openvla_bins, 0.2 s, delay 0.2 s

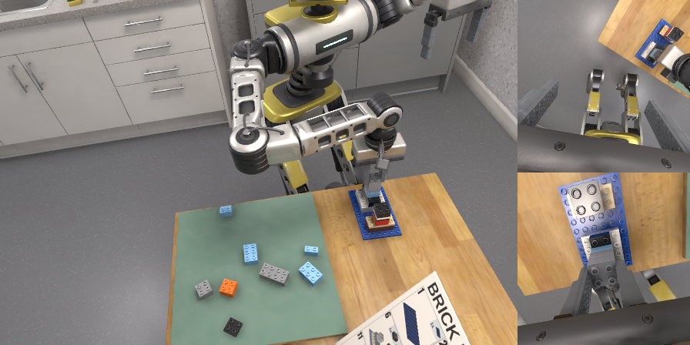R 288 12 933, 13 68 72, -99 14 4, 30. L 406 -274 794, 12 68 72, -91 37 -19, 110. Base. Camera 823, -13 -68 -72

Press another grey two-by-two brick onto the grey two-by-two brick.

127 128 127 128 128 128 105 128 128 128 128 128 128 255 128 128 128
